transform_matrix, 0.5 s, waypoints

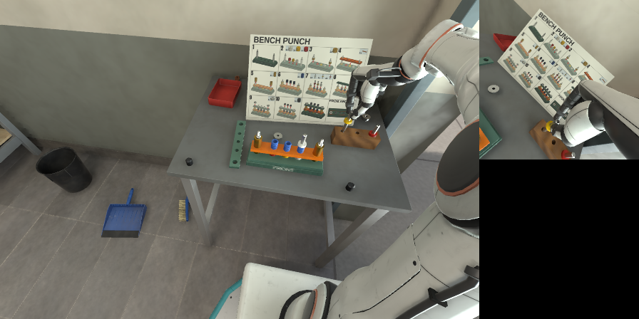R 648 -77 137, 0 0 -100, 95 30 0, 0, tips 21 50 176, 23 78 179, 9 64 89, -14 61 79, -31 59 72. Base. Camera 16 170 597, 62 12 -78, 19 -98 0
matrix: -0.305 0.952 0.002 0.648 0.952 0.305 -0.001 -0.077 -0.002 0.002 -1.000 0.137; gripper: 0.000; thumb: 0.021 0.050 0.176; index: 0.023 0.078 0.179; middle: 0.009 0.064 0.089; ring: -0.014 0.061 0.079; little: -0.031 0.059 0.072
base: 0.000 0.000 0.000

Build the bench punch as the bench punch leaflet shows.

matrix: -0.321 0.947 -0.007 0.637 0.947 0.321 -0.002 -0.049 0.000 -0.007 -1.000 0.180; thumb: 0.024 0.061 0.173; index: 0.025 0.066 0.175; ring: -0.015 0.062 0.079; little: -0.030 0.059 0.072
